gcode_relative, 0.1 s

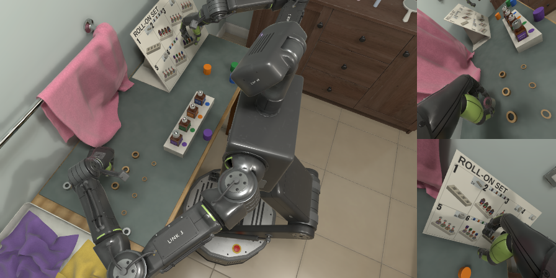R 352 -426 982, 0 1 -100, 91 -42 -1, 33, tips 15 23 124, 23 71 125, 6 71 125, -10 41 66, -21 39 60. L 476 160 875, 8 2 -100, -17 99 0, 12, tips 15 -28 124, 16 -64 125, 7 -45 64, -10 -42 56, -22 -42 51. Base. Camera 95 491 1836, 7 -49 -87, -97 -25 6

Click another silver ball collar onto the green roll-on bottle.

T2 G91 G1 X-8.6 Y-12.4 Z3.1 A0.1 B0.1 C0.9 S0.0
T2 M100 (ring) 0.1 -1.1 -0.4
